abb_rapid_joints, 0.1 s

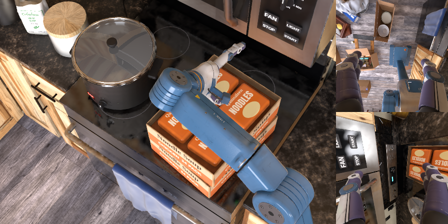R joints 162 10 58 -64 -101 -103, 491 -501 1450, -14 -78 -61, 0 61 -79, 126, tips 0 -75 146, 12 74 147, -12 74 147. L joints 154 0 42 0 -111 90, 551 225 1383, 0 0 -100, 0 -100 0, 126, tips 0 75 145, 12 -74 147, -12 -74 147. Torso joints 742. Camera 167 85 2458, 33 -36 -87, -81 -59 -7
T_ROB_R: MoveAbsJ [162.5,10.4,58.3,-64.1,-101.3,-103.5], vmax, fine, tool0;
T_ROB_R: g_MoveTo 126.1;
T_ROB_R: Set_thumb [0.0,-75.0,145.5];
T_ROB_R: Set_index [11.5,73.8,146.7];
T_ROB_R: Set_middle [-11.5,73.8,146.7];
T_ROB_L: MoveAbsJ [154.2,0.0,42.3,0.0,-111.1,90.0], vmax, fine, tool0;
T_ROB_L: g_MoveTo 126.1;
T_ROB_L: Set_thumb [0.0,75.1,145.4];
T_ROB_L: Set_index [11.5,-74.1,146.5];
T_ROB_L: Set_middle [-11.5,-74.1,146.5];
Set_torso [742.3];

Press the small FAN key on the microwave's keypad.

T_ROB_R: MoveAbsJ [162.2,10.3,57.8,-64.3,-101.5,-104.1], vmax, fine, tool0;
T_ROB_R: Set_thumb [0.0,-74.9,145.6];
T_ROB_R: Set_index [11.5,73.6,146.8];
T_ROB_R: Set_middle [-11.5,73.6,146.8];
